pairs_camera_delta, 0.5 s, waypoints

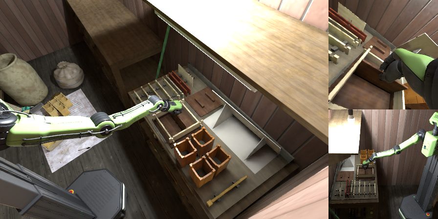R 68 23 1145, 16 59 79, 86 -48 18, 2, tips 15 38 125, 24 55 126, 7 55 126, -10 38 60. Base. Camera 1054, -8 -60 -80

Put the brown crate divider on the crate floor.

position x=+1 y=+7 z=+9 rotation rx=-0.2 ry=-0.5 rz=+0.2 grip=-2 thumb thumb_x=+1 thumb_y=+11 thumb_z=-4 index index_x=-1 index_y=-5 index_z=-2 middle middle_x=+0 middle_y=-5 middle_z=-2 ring ring_x=+0 ring_y=+0 ring_z=+0 | base forward=+0 left=+0 turn_left=+0.0
